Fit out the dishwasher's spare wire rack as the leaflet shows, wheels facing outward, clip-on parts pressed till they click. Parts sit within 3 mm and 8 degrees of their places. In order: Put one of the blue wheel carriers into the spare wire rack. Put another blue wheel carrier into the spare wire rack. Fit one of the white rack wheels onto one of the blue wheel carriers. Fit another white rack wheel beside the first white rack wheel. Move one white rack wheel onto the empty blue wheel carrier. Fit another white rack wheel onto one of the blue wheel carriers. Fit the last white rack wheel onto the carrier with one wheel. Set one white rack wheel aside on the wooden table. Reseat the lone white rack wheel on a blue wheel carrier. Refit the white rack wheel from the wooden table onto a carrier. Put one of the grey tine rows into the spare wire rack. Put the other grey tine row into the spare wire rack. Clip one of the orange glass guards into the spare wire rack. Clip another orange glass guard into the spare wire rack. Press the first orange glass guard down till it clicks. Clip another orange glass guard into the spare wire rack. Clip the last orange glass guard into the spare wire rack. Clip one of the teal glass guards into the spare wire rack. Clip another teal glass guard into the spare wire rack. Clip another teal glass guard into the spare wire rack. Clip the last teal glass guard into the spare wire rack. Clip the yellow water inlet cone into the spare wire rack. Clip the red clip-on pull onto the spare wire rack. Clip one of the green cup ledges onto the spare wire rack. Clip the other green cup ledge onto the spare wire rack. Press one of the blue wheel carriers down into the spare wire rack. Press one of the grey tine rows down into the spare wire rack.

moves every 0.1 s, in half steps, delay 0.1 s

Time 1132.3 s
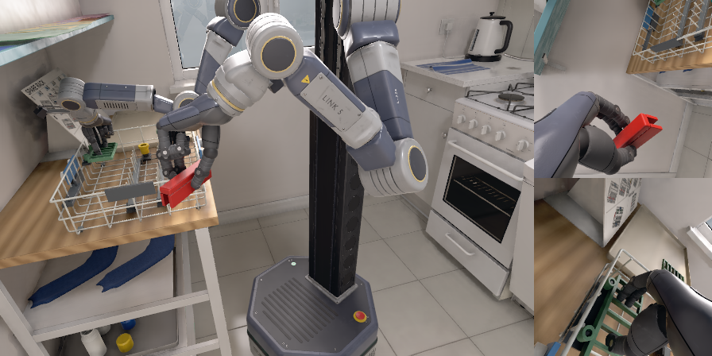C530 R360605491503600501474499597046t515516625i524578626m506577625r490543556l478542551e442571479 L465563360477593472592511461015t516470625i525441626m507439625r490457556l478459551e552572374

R501484503
R501476503m500499500r500499502l500499501
R496466500r500497503l501497503
R492462498i500499500r500498506l500499504
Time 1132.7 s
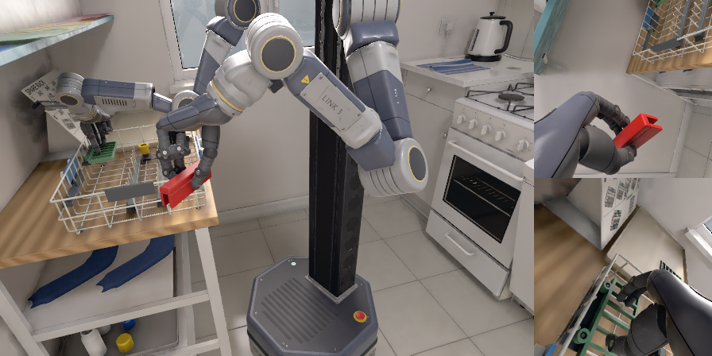C530 R360601491503600501474500597047t515516625i524578626m507578626r490542557l478541551e441571479 L465563360477593472592511461015t516470625i525441626m507439625r490457556l478459551e552572374

R487462498r500499504l500499503
R487466498l500501504
R493480501r500500502l501499504
Rl501499504
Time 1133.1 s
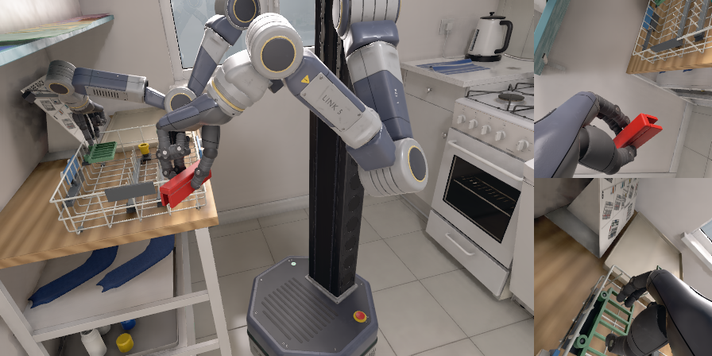C530 R357594490503600501474500597046t515516625i524577626m507578625r490540561l478540556e437567477 L465563360477593472592511461015t516470625i525441626m507439625r490457556l478459551e552572374

R502498501r500500502
Rr500500502 Lt504478493
Rr500500502
Rr500500502
Ri500502500m500499500
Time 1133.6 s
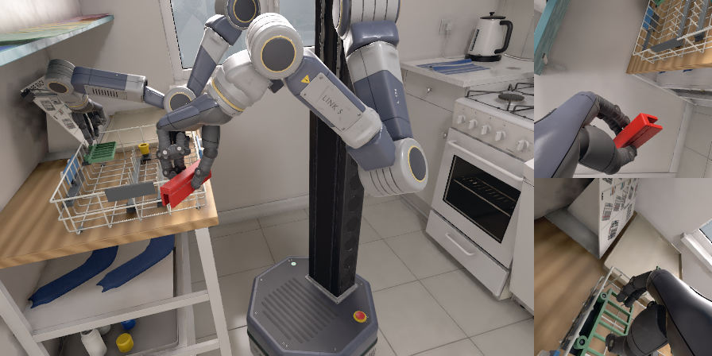C530 R357594490503600501474499597046t515516625i524577626m507578625r490540565l479539559e437567477 L465563360477593472592511461015t516470625i525441626m507439625r490457556l478459551e552572374

Rt500493501i498509501m499489495
Rt500483501i495519501m498474479
Rt500476499i493521499m499469460
Rt500479498i494518497m501481462
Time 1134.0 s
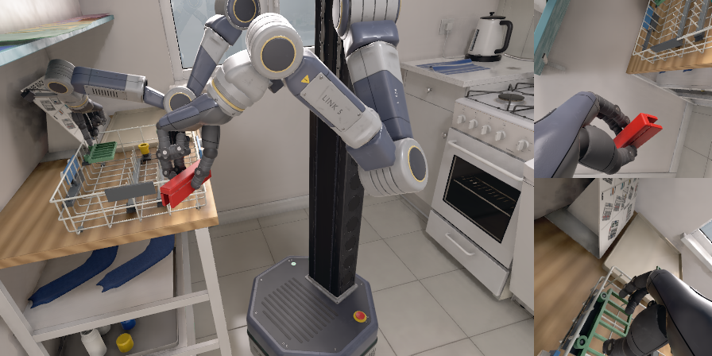C530 R357594490503600501474499597055t515504626i521592627m505557611r490540566l479539560e437567477 L465563360477593472592511461015t516470625i525441626m507439625r490457556l478459551e552572374

Ri496510497m501492475
Rm501499489
Rm500499494
Rm500500496
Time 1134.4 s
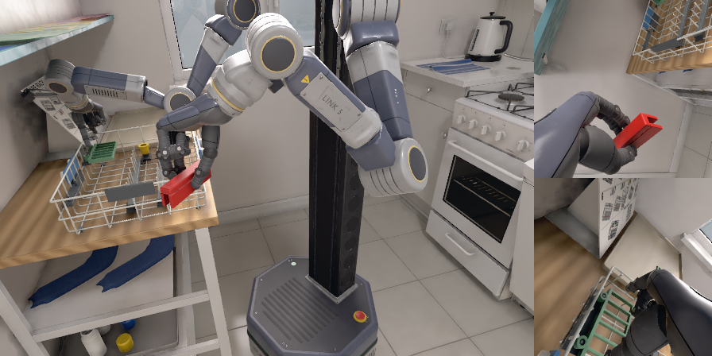C530 R357594490503600501474499597070t515489623i515603625m506544577r490540566l479539560e437567477 L465563360477593472592511461015t516470625i525441626m507439625r490457556l478459551e552572374

hold
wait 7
Lt504478492m499507497
hold
hold
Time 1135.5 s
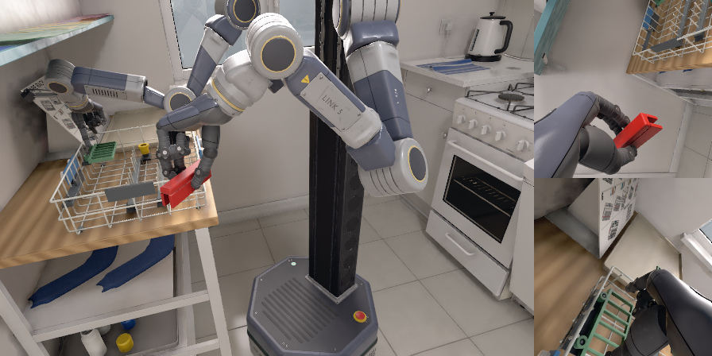C530 R357594490503600501474499597070t515488623i515603625m506544574r490540566l479539560e437567477 L465563360477593472592511461015t516470625i525441626m507439625r490457556l478459551e552572374

hold
hold
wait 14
Lt502478492i497513495
hold
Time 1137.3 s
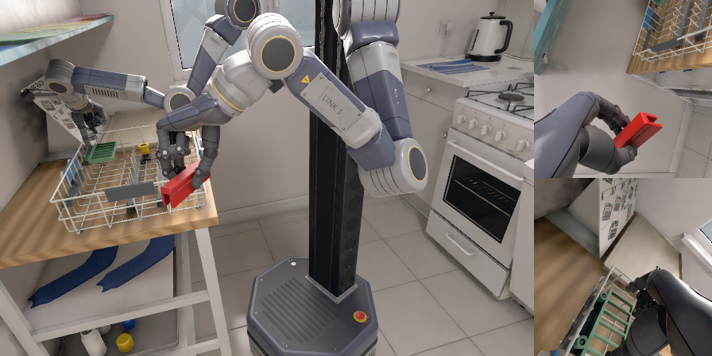C530 R357594490503600501474499597070t515488623i515604624m506544574r490540566l479539560e437567477 L465563360477593472592511461015t517469624i525440626m507439625r490457556l478459551e552572374

hold
hold
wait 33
R499502502497500505500t500510502i500496501
R496506500496498509500t500518502i500488501
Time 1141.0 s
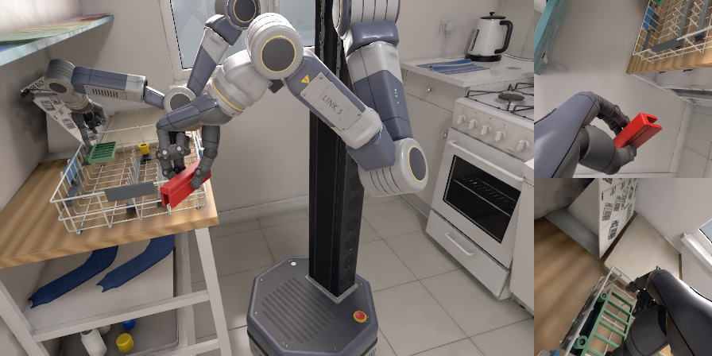C530 R357594490503600501474499597070t515488623i515604624m506544574r490540566l479539560e437567477 L465563360477593472592511461015t516469624i525441626m507439625r490457556l478459551e552572374

R490508497496498513500i500488500
R488512497496500518500t500512500i500492499
R488516497495500515500t500510500i500491500
R490520497495498511500t500506500i500494500
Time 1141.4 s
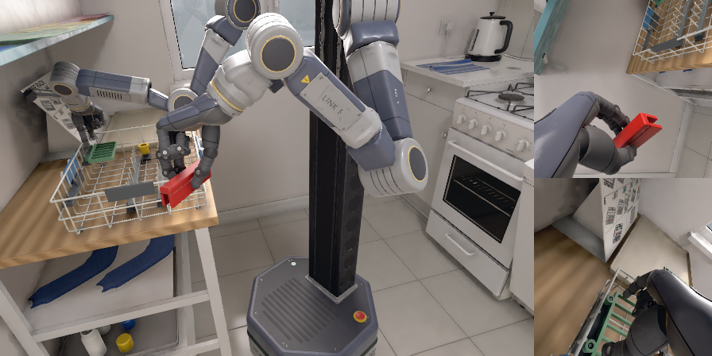C530 R354596490493600498474500596046t515506625i515590625m506544574r490540566l479539560e439569478 L465563360477593472592511461015t516469624i525441626m507439625r490457556l478459551e552572374

R494518499498498508500t500504500i500495500
R497512501500500504500i500496500
R500506500499500502500t500509499i500491499m500500499r500500499l500500499
Rt500501500i500498500m500499500r500500501l500501500
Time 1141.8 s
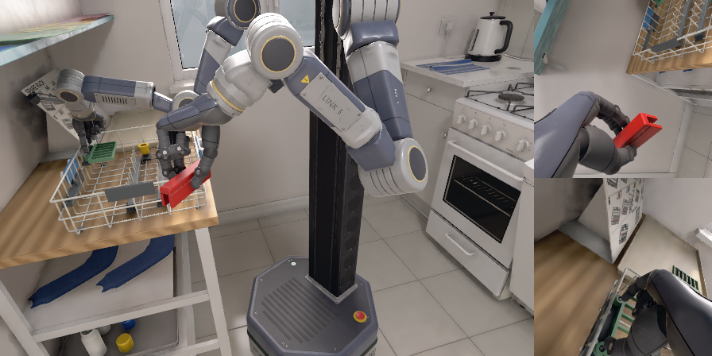C530 R352600489487599496473500596036t515512625i515583625m506544574r490540566l479539560e441571479 L465563360477593472592511461015t516469624i525441626m507439625r490457556l478459551e552572374

Rt500511499i500488499m500500499r500500499l500500499
Rt500496500i500503500m500500501r500500501l500500501
Rt500493500i500506500
R500498500i500510500
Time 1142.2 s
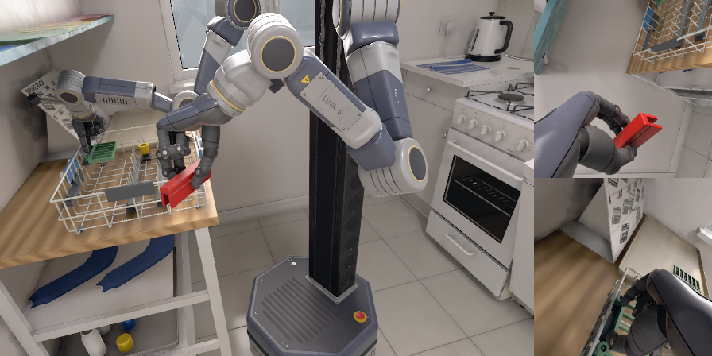C530 R352600489487599496473500596024t515520624i515574625m506543574r490540565l479539559e441571479 L465563360477593472592511461015t516469624i525441626m507439625r490457556l478459551e552572374

R499498497
R501500498t500498500
R502502501
R501504503
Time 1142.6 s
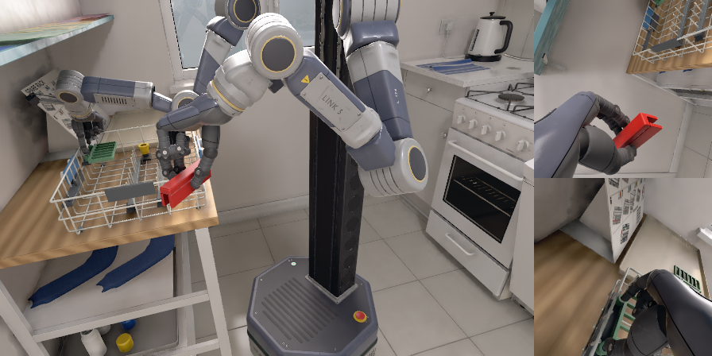C530 R352600488487599496473500596038t515510624i515584625m506543575r490540566l479539560e441571479 L465563360477593472592511461015t516469624i525441626m507439625r490457556l478459551e552572374

R501504503
hold
hold
hold
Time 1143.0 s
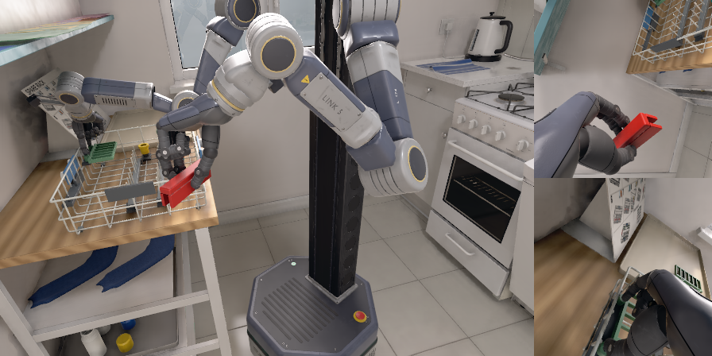C530 R352601489487599496473500596038t515510624i515584625m506543575r490540566l479539560e441571479 L465563360477593472592511461015t516469624i525441626m507439625r490457556l478459551e552572374

Rt500504500i500496500m500500499
R503498499t500513499i500487499m500500497r500500498l500500498 Lt504478492
Rt500505500i500494500m500500499r500500499l500500499
Rt500498500i500502500m500500501r500500501
Ri500506501r500500501l500500501
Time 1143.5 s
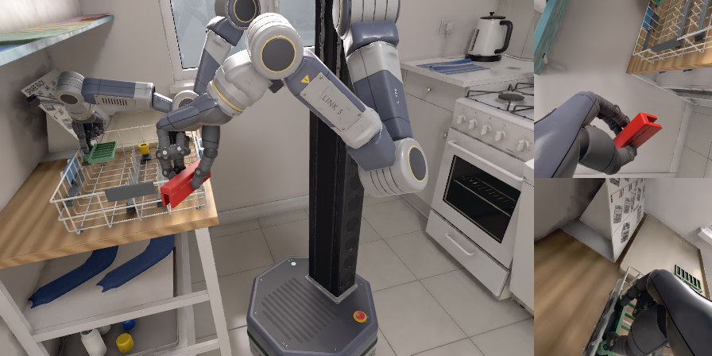C530 R352601488487599496473500596026t515518624i515575625m506543573r490540565l479539559e441571479 L465563360477593472592511461015t516469624i525440626m507439625r490457556l478459551e552572374

hold
hold
R501502503
R501506503
hold
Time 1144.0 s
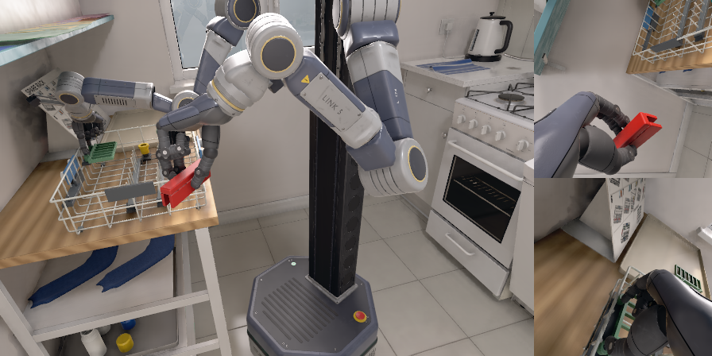C530 R352601488487599496473500596034t515513624i515581626m506544574r490540566l478539560e441571479 L465563360477593472592511461015t516469624i525440626m507439625r490457556l478459551e552572374

hold
R502506501
R501508503
hold
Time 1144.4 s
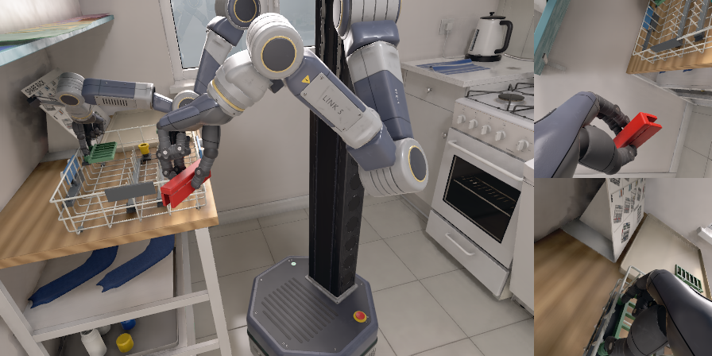C530 R352601488486599496473500596034t515513624i515581625m506544574r490540566l478539560e441571479 L465563360477593472592511461015t516469624i525440626m507439625r490457556l478459551e552572374

hold
R502510501
R502512501i500501500
Ri499501500
hold
Rt500500501
hold
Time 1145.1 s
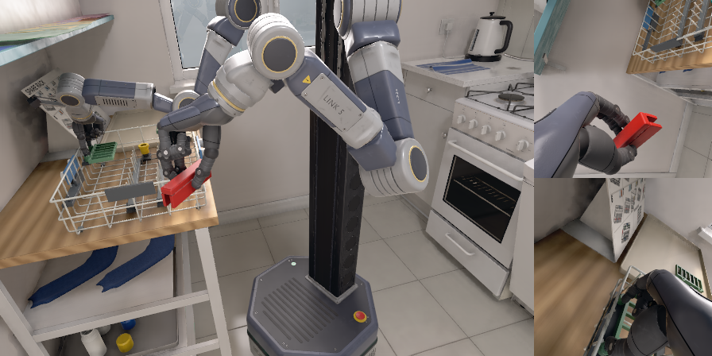C530 R352602488486599496473500596034t515513624i515581625m506544574r490540566l478539560e441571479 L465563360477593472592511461015t516469624i525440626m507439625r490457556l478459551e552572374

Ri500501500
R502516501
R502520501
Rt501499500
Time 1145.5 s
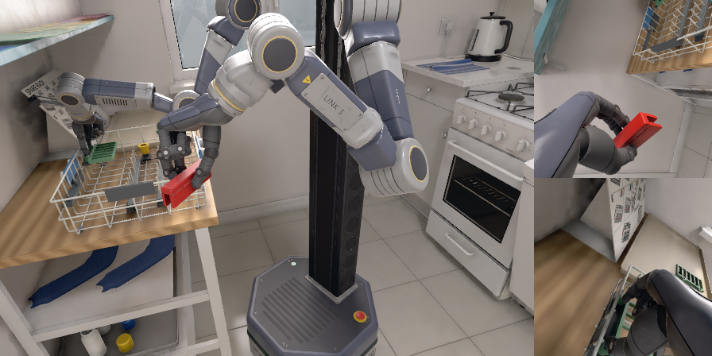C530 R351602488486599495473501596034t514513625i514581625m506544574r490540566l478539560e441571479 L466563360477593472592511461015t516469624i525440626m507439625r490457556l478459551e552572374

hold
hold
R502526501i501500500
R502528501
R504530502t502498500
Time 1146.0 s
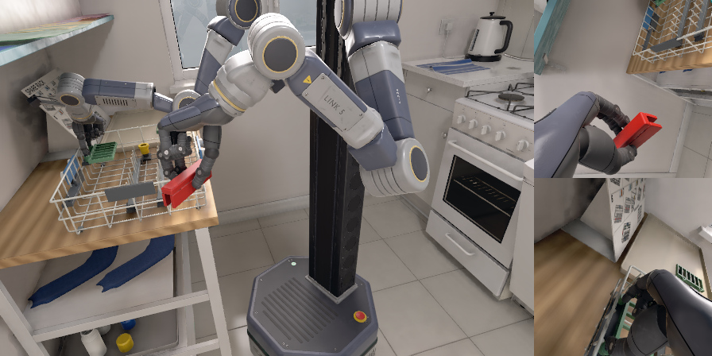C530 R352602488486599495473500596034t514513624i515582625m506544574r490540566l478539560e441571479 L466563360477593472592511461015t516469624i525440626m507439625r490457556l478459551e552572374

hold
hold
R502534501i501499501
R502538501
Rt502498501
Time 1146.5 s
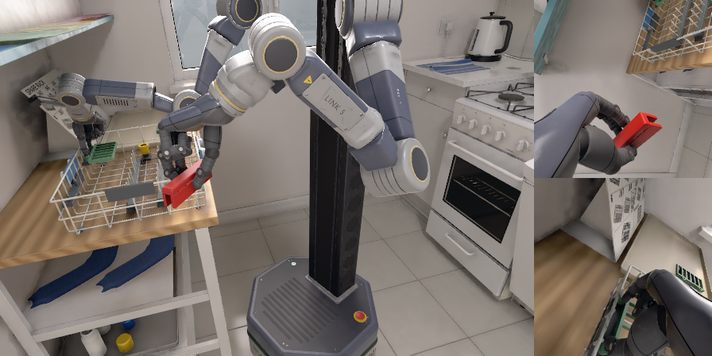C530 R352602488485599496473500596034t515513624i515582625m506544574r490540566l478539560e441571479 L466563360477593472592511461015t516469624i525440626m507439625r490457556l478459551e552572374

R502540501
hold
hold
R502528501
R502516501
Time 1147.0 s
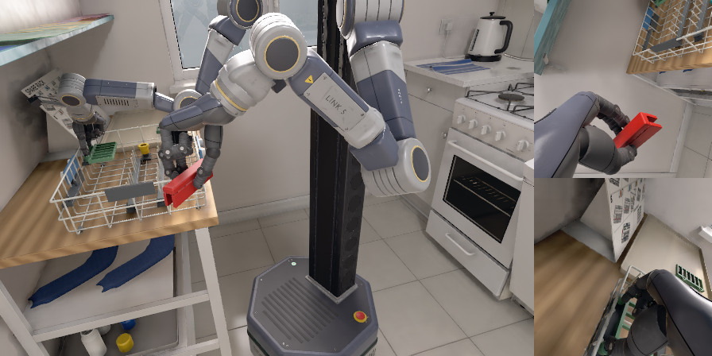C530 R352602488485599496473500596034t515513624i515581625m506544574r490540566l478539560e441571479 L466563360477593472592511461015t516469624i525440626m507439625r490457556l478459551e552572374

R500506500t501497501i500499500
R502498501 Lt502478493i497514495m499506498
R504490502i500499500
R507482503t500501500
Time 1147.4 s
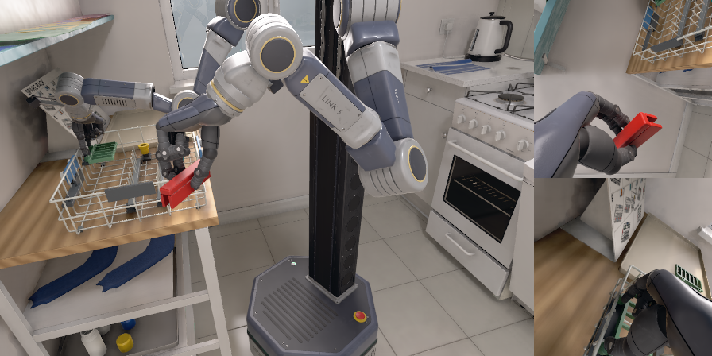C530 R352601488487599496473500596036t516511625i515581626m506544574r490540566l478539560e441571479 L465563360477593472592511461015t516469624i525440626m507439625r490457556l478459551e552572374

R512480503t499502499
R513484504i500501500
R509490504
R504496502
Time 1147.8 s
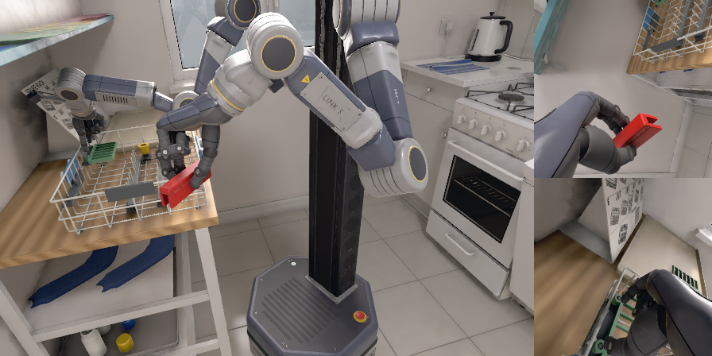C530 R353598489487599496473500596034t515512624i515580626m506544574r490540566l478539560e442571479 L465563360477593472592511462015t515469625i525440626m506439625r490457556l478459551e552572374

hold
hold
R497502501t500496500i500504500
R495506502t500487500i500513500
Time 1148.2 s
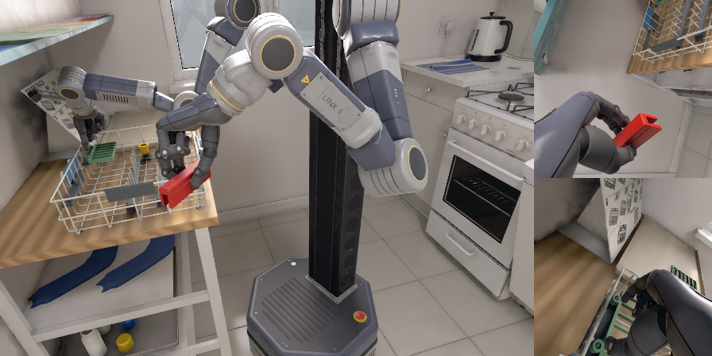C530 R354598489487599496473500596035t515512624i515581626m506544574r490540566l478539560e442571479 L465563360477593472592511461015t515469625i525440626m506439625r490457556l478459551e552572374

R495510502t500480500i500520499
R496512500t500480499i500519498 Lt504478492m500508497
R496510498
R498508499
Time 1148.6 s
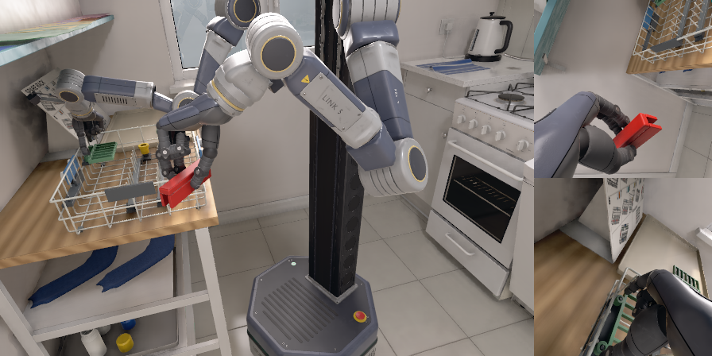C530 R352600489487599496473500596064t515493624i515601625m506544574r490540566l478539560e441571479 L465563360477593472592511461015t515469625i525440626m506439625r490457556l478459551e552572374

R502506501
R501506503
R501504503
hold
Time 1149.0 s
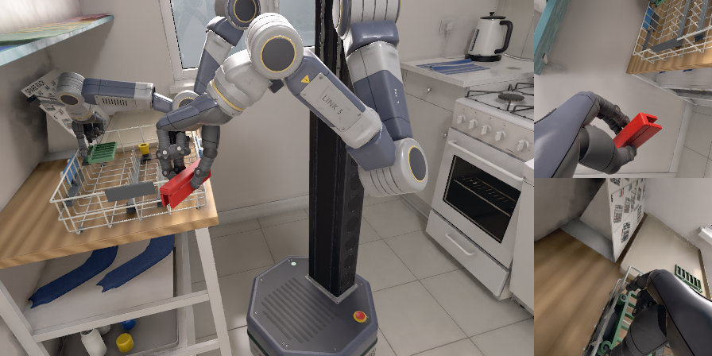C530 R352602488487599496473500596071t515488623i515605624m506544574r490540566l478539560e441571479 L465563360477593472592511461015t516469624i525440626m507439625r490457556l478459551e552572374

hold
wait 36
R503504499
R501508498
R501508498
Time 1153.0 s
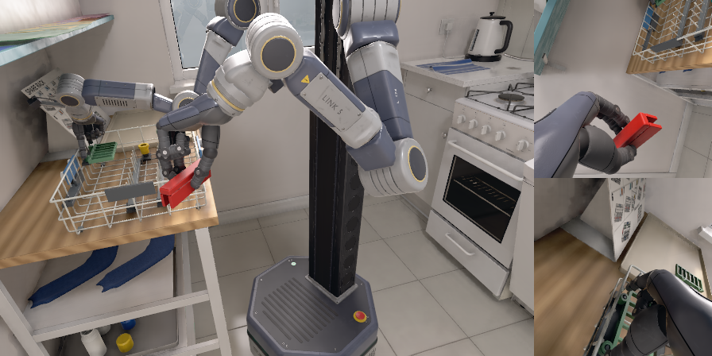C530 R352603488487599496473500596071t515488623i515605624m506544574r490540566l478539560e441571479 L465563360477593472592511461015t516469624i525440626m507439625r490457556l478459551e552572374

R502506501
R502506501
R502506501
hold
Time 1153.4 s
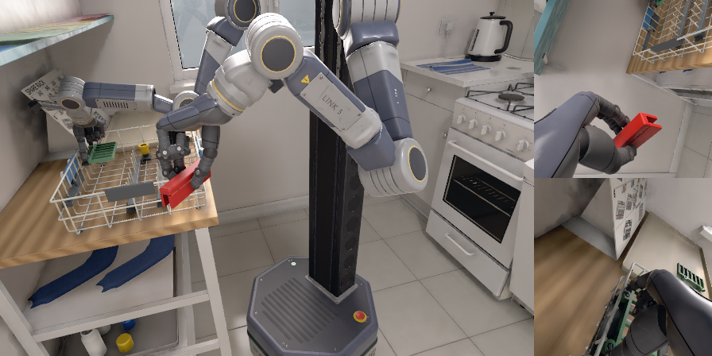C530 R352604488487599496473500596071t515488623i515605624m506544574r490540566l478539560e442571479 L465563360477593472592511461015t516469624i525440626m507439625r490457556l478459551e552572374

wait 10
Rt500509502i500490502
hold
Rt500508501i500496501
Rt500502500i500495501
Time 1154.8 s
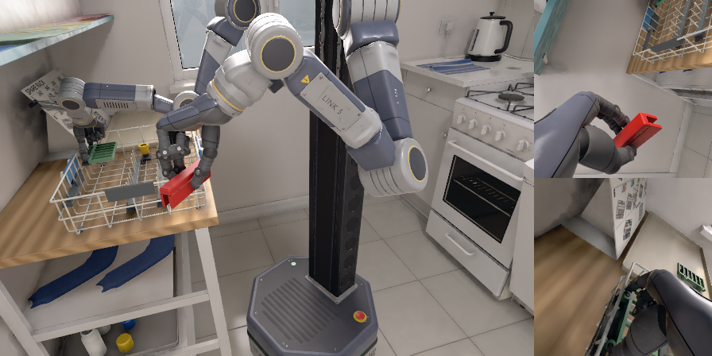C530 R352605488487599496473500596064t515493624i515601625m506544574r490540566l478539560e442571479 L465563360477593472592511461015t516469624i525440626m507439625r490457556l478459551e552572374

Rt500505501i500492502m500500498r500500498l501500498
Rt500504501m500500497r500500497
Rm500500497r500500497l501500497
Rm500500497r500500497
